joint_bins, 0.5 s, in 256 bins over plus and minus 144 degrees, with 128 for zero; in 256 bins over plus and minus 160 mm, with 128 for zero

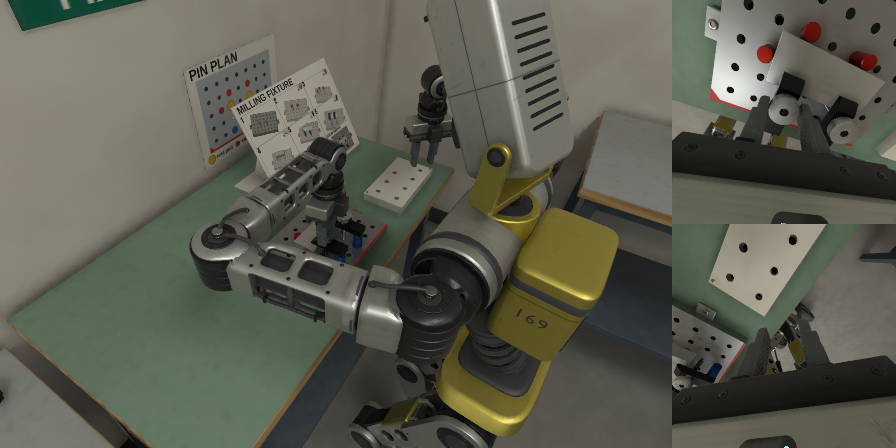R joints 97 81 -82 130 -79 101 -94, 311 -312 158, 0 0 -100, -60 -80 0, 36. L joints 90 20 -87 108 91 -93 -78, 367 20 105, 0 0 -100, 25 -97 0, 35. Torso joints 403. Base. Camera -36 540 740, 43 -60 -67, -80 -60 2

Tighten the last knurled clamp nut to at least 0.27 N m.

128 128 128 128 128 128 128 84 128 128 128 128 128 128 114 0 129 128 128 128
